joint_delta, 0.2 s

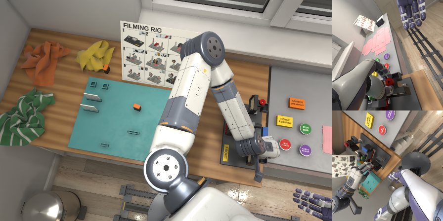R joints 38 64 -59 111 -58 65 -100, 365 -129 278, -47 88 4, 19 15 -97, 96, tips 15 -12 123, 21 106 124, 4 106 125, -13 107 122, -28 104 102. L joints 88 33 -127 127 20 -52 89, 399 45 166, -1 0 -100, -79 61 0, 16, tips 14 -31 124, 23 -62 125, 6 -62 125, -10 -43 56, -22 -42 51. Torso joints 904. Base. Camera 38 188 1139, 21 23 -95, 74 -68 0

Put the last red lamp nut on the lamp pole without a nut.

R502501502499503503500500 L593489413434595799230485t502480493i498512496m500508497r500500500l501501501 T497
